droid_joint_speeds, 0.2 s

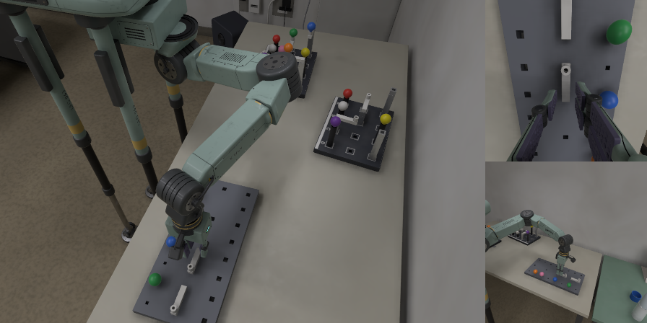R joints 16 106 94 98 74 84 -23, 438 -474 58, 0 0 -100, -100 0 0, 28. Torso joints 612. Base. Camera 667 -814 876, -19 60 -78, 96 28 -1

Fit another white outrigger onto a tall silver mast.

[-0.01, -0.07, 0.08, 0.05, 0.09, -0.08, -0.02, 0.76, 0.000, 0.000, 0.000, 0.00]
